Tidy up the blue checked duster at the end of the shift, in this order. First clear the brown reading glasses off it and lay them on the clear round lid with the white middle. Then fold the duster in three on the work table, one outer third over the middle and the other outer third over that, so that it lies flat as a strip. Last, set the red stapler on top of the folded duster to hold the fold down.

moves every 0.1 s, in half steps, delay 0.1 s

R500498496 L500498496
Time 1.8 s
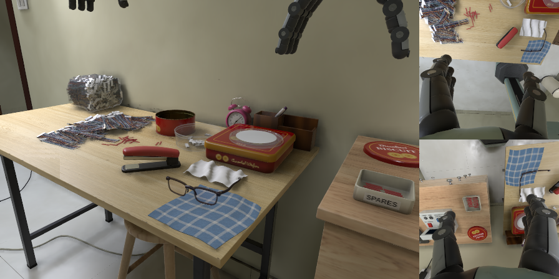C520 R547500354500600501417500556126t500425645i523574647m500574647r477574647e559412279 L441479424500600500582500443126t500576645i523426647m500426647r477426647e399405360

hold
L498494498502498500500
L492492498502494498500
L486488498502492498500
L480484498502488498500
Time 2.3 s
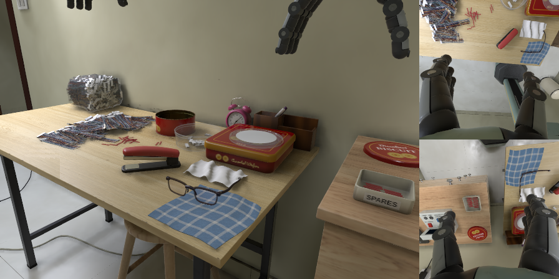C520 R547500354500600500417500556126t500425645i523574647m500574647r477574647e559412280 L440478424501600501584499446126t500576645i523426647m500426647r477426647e397405359

L474480501502486496500
L468478501504482496500e482492486
L464476499504478494500e476490483
L460472497504476492500e470494481
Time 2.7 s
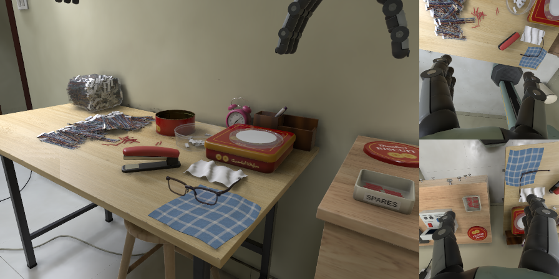C520 R547500354500600500417500556126t500425645i523574647m500574647r477574647e559412279 L434475425503600503589498454126t500576645i523426647m500426647r477426647e393404357

L454472497504472492500e466496481
L450472497504470492500e462498479
L446472495504468490500e457500477
L444474491502466488500e453502475
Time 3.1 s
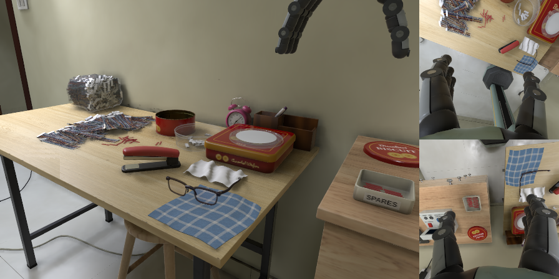C520 R547500354500600501417500556126t500425645i523574647m500574647r477574647e559412279 L423469425510599508597492476126t500576645i523426647m500426647r477426647e384403352

L444476489500462486500e451506473
L444480489500462484500e449510473
L442484487498462482500e447514471
L444488483498460480500e445518471
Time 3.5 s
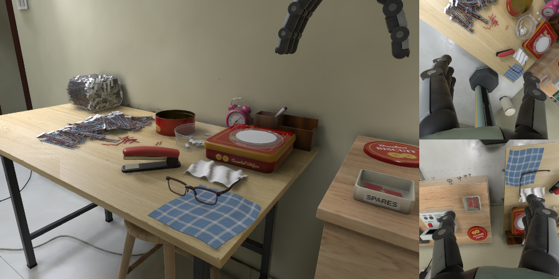C520 R547500354500600500417500556126t500425645i523574647m500574647r477574647e559412280 L411464423519597512598480504126t500576645i523426647m500426647r477426647e372404345

L446494483496460480500e443524471
L450498481494460478500e445528473
L456502481491460476500e445534475
L464508481489462474500e447540477
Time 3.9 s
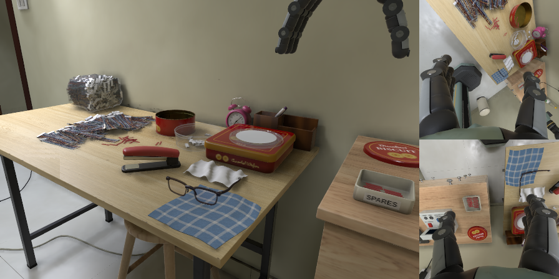C520 R547500354500600501417500556126t500425645i523574647m500574647r477574647e560412280 L399464420531594515587465534126t500576645i523426647m500426647r477426647e359410338

L468518481485462472500e448548481
L472532483483464474500e452554487
L476550485481470474500e454564493
L486572488479476476500e458572503
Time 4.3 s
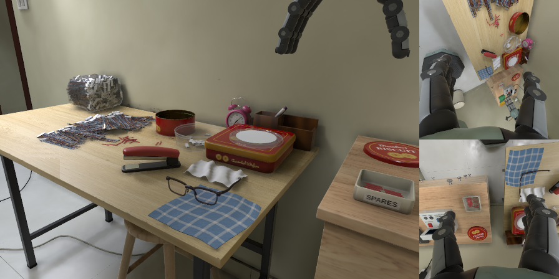C520 R547500354500600501417500556126t500425645i523574647m500574647r477574647e560412280 L392469417546588516566455560126t500576645i523426647m500426647r477426647e346421333

L500592490478482478500e464580513
L518604488476488479500e472586523
L538602487476492481500e481588528
L558598485476496483500e493586538
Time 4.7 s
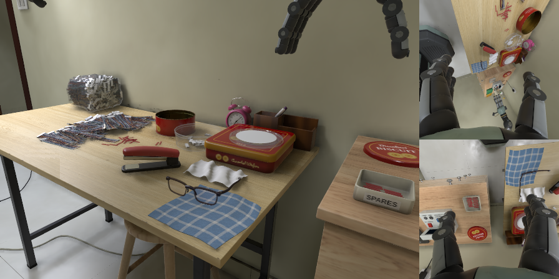C520 R547500354500600501417500556126t500425645i523574647m500574647r477574647e559412280 L394490415559580507549457575126t500576645i523426647m500426647r477426647e338438335

L574590482478498486500e505578542
L588582478478502488500e513572546
L599574476478506490500e521566554
L603562474482510494500e531560559
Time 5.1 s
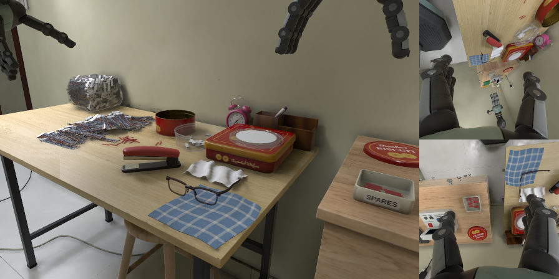C520 R547500354500600501417500556126t500425645i523574647m500574647r477574647e560412279 L411509412567574493545466582126t500576645i523426647m500426647r477426647e338455343

R500500498 L609552470484512496500e537552557
L611540466486512498500e543540557
Re498502506 L609536460486514502500e549530559
L603528460490516506500e555518559
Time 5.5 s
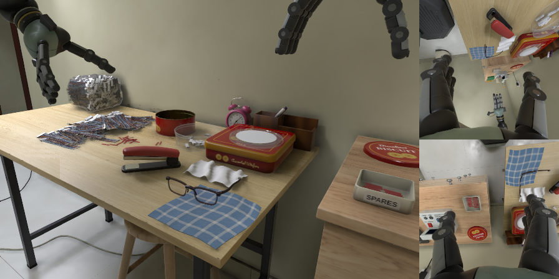C520 R547500354500600501417500556126t500425645i523574647m500574647r477574647e560412280 L435521405567571478552476582126t500576645i523426647m500426647r477426647e345466355

L603520458492516508500e559508561
L593516456494516510500e561498551
L577512458498514512500e557490545
L567508461500514514500e559482543
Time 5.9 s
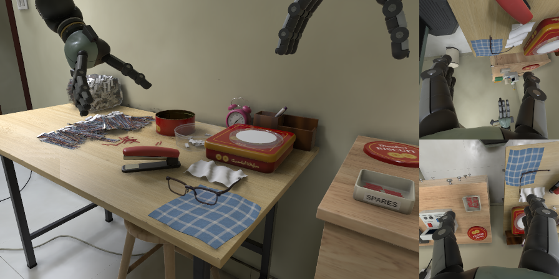C520 R548500354500600500417500556126t500425645i523574647m500574647r477574647e560412280 L455526397559573466563484576126t500576645i523426647m500426647r477426647e357468366

L557506465502512514500e555478539
L549506469504510516500e555470533
L539504473506510516500e551466529
L530502477508508516500e552464521
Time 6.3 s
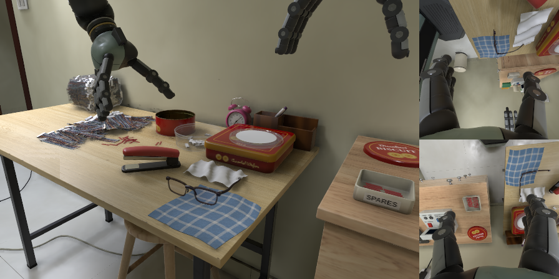C520 R547500354500600500417500556126t500425645i523574647m500574647r477574647e560412280 L467528390547580463571490570126t500576645i523426647m500426647r477426647e369463375

L524502479508506518500e548458519
L516502486508506516500e544462515
L512500490508504516500e538458511
L506500494510502514500e538464507
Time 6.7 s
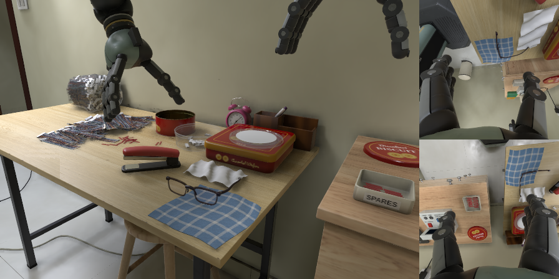C520 R547500354500600501417500556126t500425645i523574647m500574647r477574647e560412280 L472529386535587466575495566126t500576645i523426647m500426647r477426647e378454378

L504498496510502514500e532464505
L500498496508502512500
L498496498508500512500e526470501
L498496500508500510500
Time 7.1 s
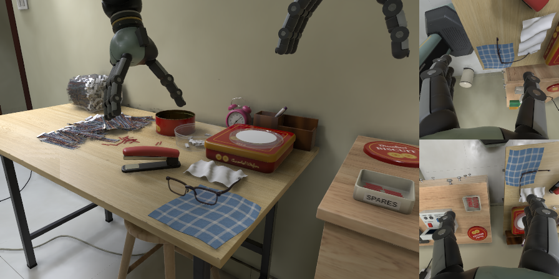C520 R547500354500600501417500556126t500425645i523574647m500574647r477574647e560412280 L472529386526592472576499565126t500576645i523426647m500426647r477426647e384447379

L498496502508500508500e520474500
L496498500504500506500
L498496500504500504500
L498498500e512486498
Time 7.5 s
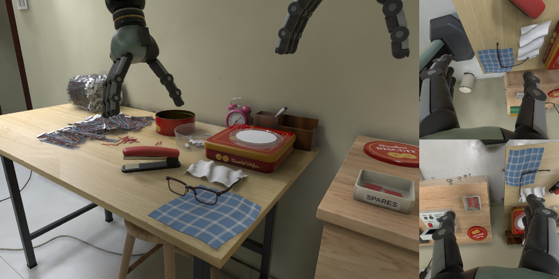C520 R547500354500600501417500556126t500425645i523574647m500574647r477574647e560412280 L471529387521595476576500565126t500576645i523426647m500426647r477426647e388442379

L500498498502500502500e510490500
hold
hold
L500498498
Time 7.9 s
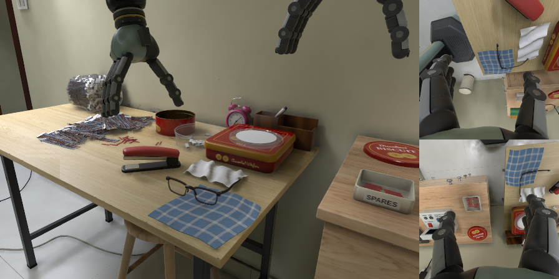C520 R547500354500600501417500556126t500425645i523574647m500574647r477574647e560412280 L471529387519595477576500565126t500576645i523426647m500426647r477426647e389440379

hold
hold
hold
L502496496
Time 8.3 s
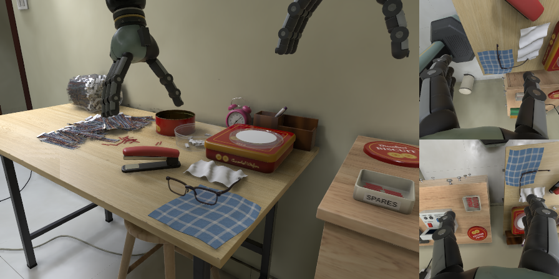C520 R547500354500600501417500556126t500425645i523574647m500574647r477574647e560412280 L471529387520595477576500565126t500576645i523426647m500426647r477426647e389440379

hold
L500496496
hold
hold
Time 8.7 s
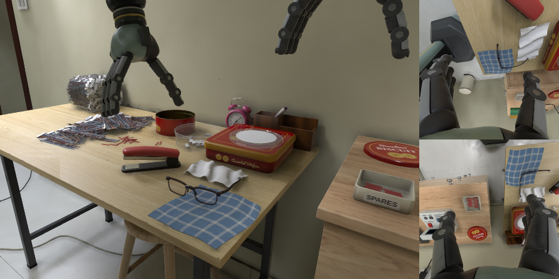C520 R547500354500600501417500556126t500425645i523574647m500574647r477574647e560412280 L471528387520595477576500565126t500576645i523426647m500426647r477426647e389440379

R510506494500486498500t500501500i500499500m500499500r500499500 L504500496500498500500t500498500i500502500m500502500r500502500
R518516490498468494500t500505500i500495500m500495500r500495500 L506504496500494500500t500495500i500505500m500505500r500505500
R526524483498452490500t500508500i500492500m500492500r500492500 L506508494500492498500t500492500i500508500m500508500r500508500
R534532481498440488500t500510500i500490500m500490500r500490500 L506508494498490498500t500490500i500510500m500510500r500510500
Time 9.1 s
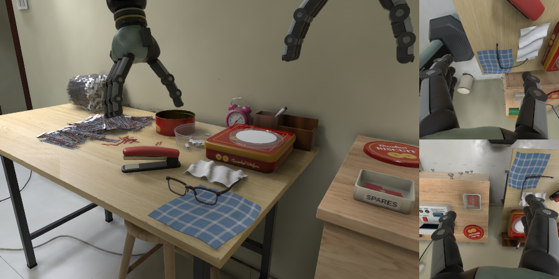C520 R550502353503600500409503542124t500428645i523570647m500570647r477570647e559412280 L472529387520595477574500567125t500572645i523430647m500430647r477430647e389441379

R536534481498434486500t500510500i500490500m500490500r500490500e508508500 L508510494498490498500t500490500i500510500m500510500r500510500
R536538485498432484500t500508500i500490500m500490500r500490500e512512500 L512512494498488498500t500491500i500510500m500510500r500510500
R534538495500430484500t500507499i500490499m500490499r500490499e522522500 L512514494498486498500t500493500i500510500m500510500r500510500
R530536505504432486500t500506499i500489499m500489499r500489499e532532499 L512514494498484498500t500494500i500511500m500511500r500511500
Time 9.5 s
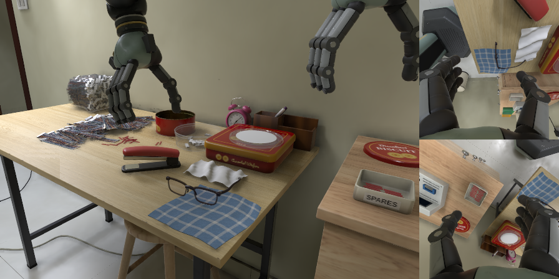C520 R558510350514599502401515494101t500439646i523558647m500558647r477558647e561412279 L474532386524595478568500573101t500561646i523442647m500442647r477442647e388443379

R526536509506432486500t500506500i500489500m500489500r500489500e532530495 L514516492498484498500t500494500i500511500m500511500r500511500
R522536512506432486500t500507499i500489500m500489500r500489500e534532493 L516518492500484496500t500493500i500511500m500511500r500511500
R514536514508432488500t500508499i500489500m500489500r500489500e536536491 L514518492498482496500t500492499i500511500m500511500r500511500
R504534518510436490500t500509500i500488500m500488500r500488500 L512518494498484498500t500491499i500512500m500512500r500512500
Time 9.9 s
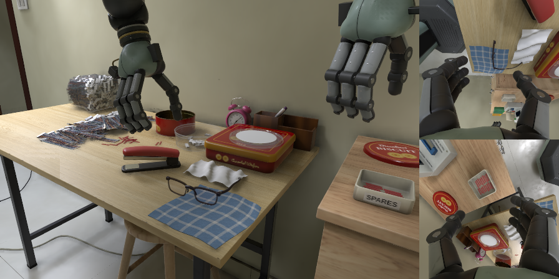C520 R563519354520597515419525447081t500446645i523545646m500545646r477545646e568419277 L477536385528594480559500581082t500555646i523455647m500455647r477455647e387446380

R496534520512438490500t500510500i500488500m500488500r500488500 L512520496500488498500t500491500i500512500m500512500r500512500
R490534520512438492500t500510500i500488500m500488500r500488500e530532487 L510520494500490498500t500490500i500512500m500512500r500512500
R486532520512438494500t500510500i500489500m500489500r500489500e538542483 L508518496t500490500i500512500m500512500r500512500
R482532518514438496500t500510500i500495500m500495500r500495500e544554479 L506518494500496498500t500490500i500506500m500506500r500506500
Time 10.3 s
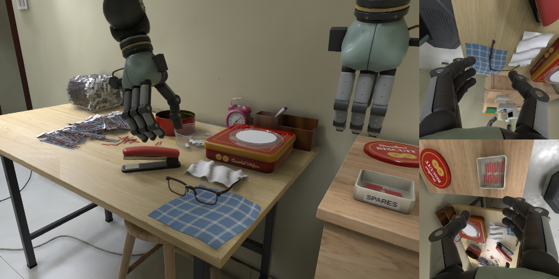C520 R562526359516594531454535419057t500456645i523531647m500531647r477531647e574424274 L479541384531593481551500586058t500545645i523469647m500469647r477469647e387449381

R474532513514440496500t500511500i500496500m500496500r500496500e542556477 L506518496500496500500t500490500i500505500m500505500r500505500
R466532507514440498500t500512500e534548477 L506520494t500489500
R460528503514442500500t500502500i500499500m500499500r500499500e526536479 L506518494500498500500t500488500
R458530501514442502500t500508498i500494499m500494499r500494499 L504518496500498498500t500496499i500503499m500503499r500503499
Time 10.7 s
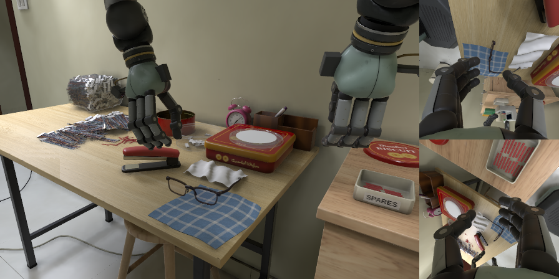C520 R556533362502590545495545411041t500467645i523526646m500526646r477526646e583435269 L481545384532593482550500587041t500533645i523475647m500475647r477475647e389451382

R456530497514444504500t500502500i500499500m500499500r500499500e528552479 L504518496t500488497i500507498m500507498r500507498
R454530491514444504500t500505500e526556479 L504520496t500497500i500500499m500500499r500500499
R454528483512446504500i500500501m500500501r500500501 L504518496500498500500t500497499i500501500m500501500r500501500
R453526473512448506500t500511497i500495499m500495499r500495499 L504518496t500500501i500497501m500497501r500497501
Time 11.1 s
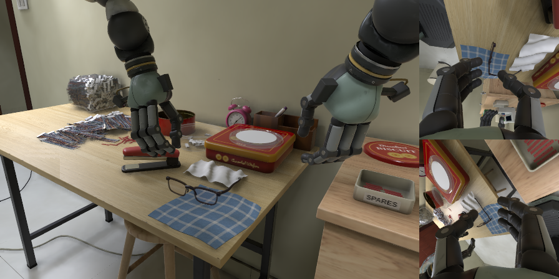C520 R547539362483585549526552419035t500470645i523524646m500524646r477524646e588444265 L482549383533593482549500587028t500525644i523479646m500479646r477479646e390453382

R453526467510448508500t500502500i500501500m500501500r500501500 L504516496i500498501m500498501r500498501
R453526463510450508500 L504516496
R455524465508452508500e510536494 L502514496
R459522469508456506500e508538498 L500510496
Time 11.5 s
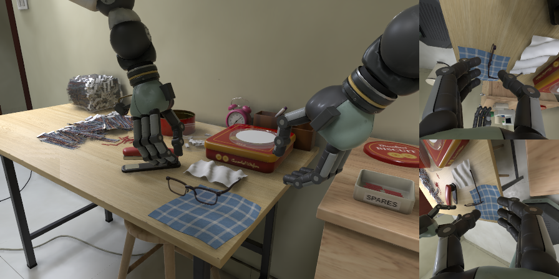C520 R536546355461580545552559438030t500475644i523523646m500523646r477523646e591451261 L483553383533593482548500588031t500525645i523477647m500477647r477477647e392456383

R469516477506468506500e502524504 L502506498
R478510484504478504500 L502506498
R488504490
hold
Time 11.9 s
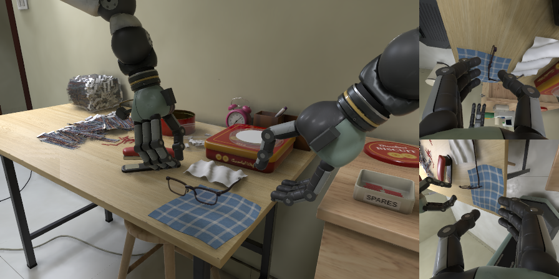C520 R529550350447577536564564457033t500474645i523525646m500525646r477525646e592456261 L483556383533593482548500588031t500525645i523477647m500477647r477477647e393457383

R500498498500500500500
hold
L500500498
L504514500500504500500
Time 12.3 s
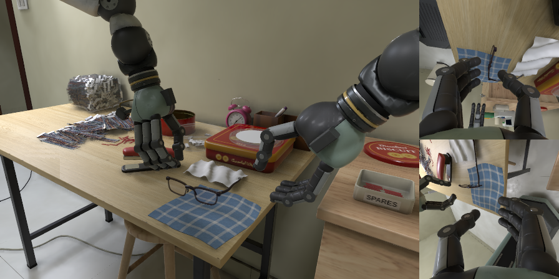C520 R529550350447577536564564457033t500474645i523525646m500525646r477525646e592456262 L483556383533593482548500588031t500525645i523477647m500477647r477477647e393457383

L510526500500510500500e530506507
R500500498 L512532498500508500500e532508507
L512530496502506500500
L510530492
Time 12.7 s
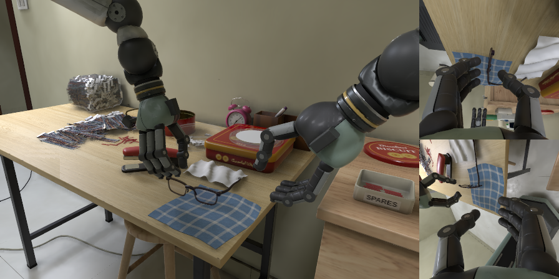C520 R529550350447577536564564457033t500474645i523525646m500525646r477525646e592456262 L486562383532593480553500585031t500525645i523477647m500477647r477477647e397458384

L508528492
L508526492
L508520492
L504510496
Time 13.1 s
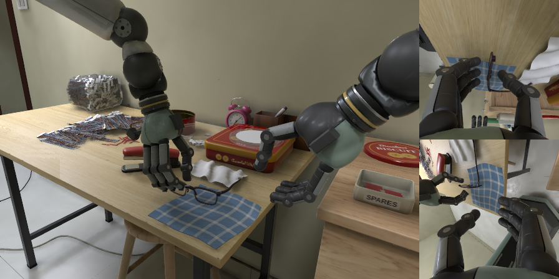C520 R529550350447577536564564457033t500474645i523525646m500525646r477525646e592456262 L487567381531593480554500584031t500525645i523477647m500477647r477477647e401462385

L500502498
hold
hold
hold
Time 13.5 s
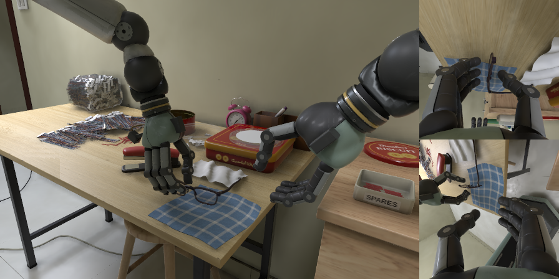C520 R529550350447577536564564457033t500474645i523525646m500525646r477525646e592456262 L488569381532593480553500585031t500525645i523477647m500477647r477477647e401462385

hold
L500498500
hold
hold
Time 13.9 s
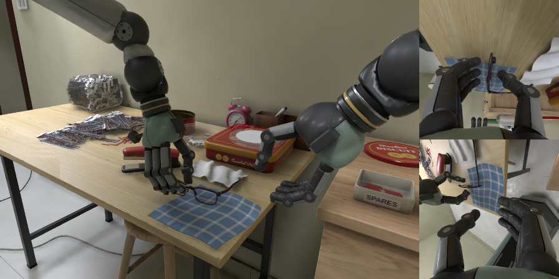C520 R529550350447577536564564457033t500474645i523525646m500525646r477525646e592456262 L488569381532593480553500585031t500525645i523477647m500477647r477477647e401462385

hold
Lt500497500i500504500m500504500r500504500
Lt500495500i500505500m500505500r500505500
Li500505500m500505500r500505500
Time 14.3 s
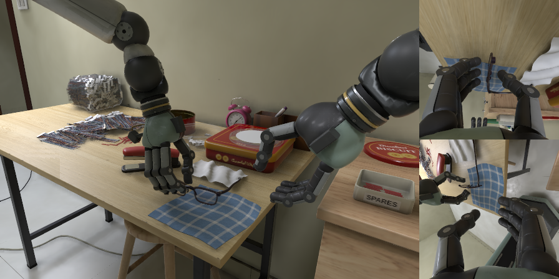C520 R529550350447577536564564457033t500474645i523525646m500525646r477525646e592456262 L488569381532593480553500585029t500524645i523478647m500478647r477478647e401462385

Lt500495500i500505500m500505500r500505500
Lt500495500i500505500m500505500r500505500
Lt500495500i500505500m500505500r500505500
Lt500495500i500505500m500505500r500505500
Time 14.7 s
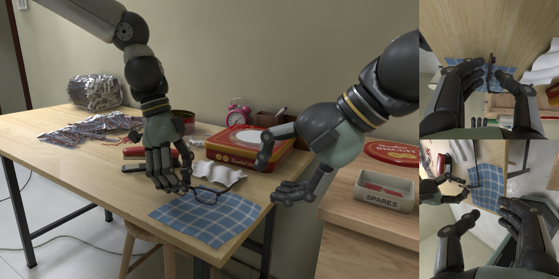C520 R529550350447577536564564457033t500474645i523525646m500525646r477525646e592456262 L488569381532593480553500585017t500519645i523484647m500484647r477484647e401462385

Lt500495500i500505500m500505500r500505500
Lt500495500i500505500m500505500r500505500
Lt500495500i500505500m500505500r500505500
Lt500495500i500505500m500505500r500505500
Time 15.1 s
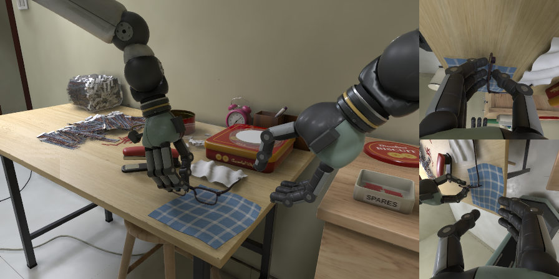C520 R529550350447577536564564457033t500474645i523525646m500525646r477525646e592456262 L488569381532593480553500585006t500513645i523490647m500490647r477489647e401462385

Lt500495500i500505500m500505500r500506500
Lt500499500i500501500m500501500r500501500
L498500500t500496498i500502499m500502499r500502499
Lt500493496i500503498m500503498r500503498
